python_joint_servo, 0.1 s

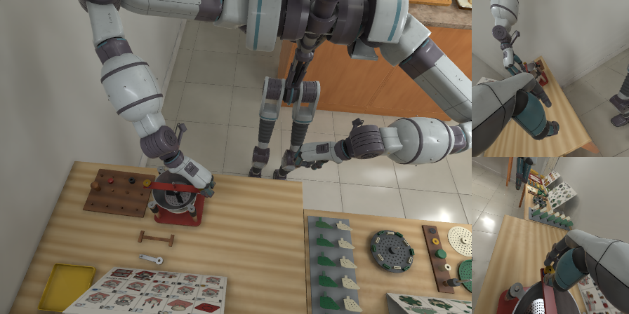R joints -29 115 11 117 133 -25 -56, 523 -348 192, -2 1 -100, 48 88 0, 16, tips 20 39 153, 34 76 155, 9 75 154. L joints 76 52 -75 133 85 -59 -15, 413 23 226, -2 -2 -100, 2 100 -2, 23, tips 21 -28 153, 22 -88 154, 9 -54 93. Torso joints 547. Base. Camera 916 -216 1113, -50 -2 -87, -9 100 3
right.servo_j([-0.502, 1.999, 0.195, 2.034, 2.322, -0.434, -0.977])
right.gripper.move(0.016)
right.move_thumb(0.020, 0.039, 0.153)
right.move_index(0.034, 0.076, 0.155)
right.move_middle(0.009, 0.075, 0.154)
left.servo_j([1.326, 0.904, -1.316, 2.314, 1.484, -1.036, -0.265])
left.gripper.move(0.023)
left.move_thumb(0.021, -0.028, 0.153)
left.move_index(0.022, -0.088, 0.154)
left.move_middle(0.009, -0.054, 0.093)
torso.move(0.547)
base.move(0.000, 0.000, 0.000)

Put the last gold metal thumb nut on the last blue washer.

right.servo_j([-0.409, 2.154, -0.012, 2.120, 2.293, -0.130, -0.686])
right.gripper.move(0.001)
right.move_thumb(0.021, 0.048, 0.151)
right.move_index(0.033, 0.070, 0.153)
right.move_middle(0.009, 0.071, 0.152)
left.move_index(0.022, -0.089, 0.154)
